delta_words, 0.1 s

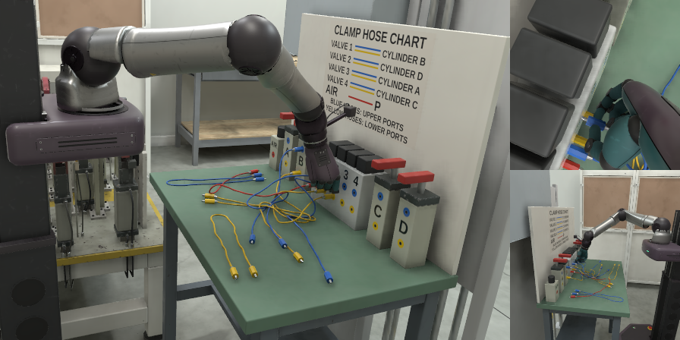R 223 447 1206, 13 75 65, 35 58 -74, 0, tips 17 36 105, 18 58 108, 7 45 63, -10 43 56, -22 42 51. Base. Camera 1393, 2 33 94, 100 -7 0

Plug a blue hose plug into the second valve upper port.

R right 2 up 1 away 1 tipaway 0 close 1t503524484i506475480m500500500r500500500l500500500 B500500500
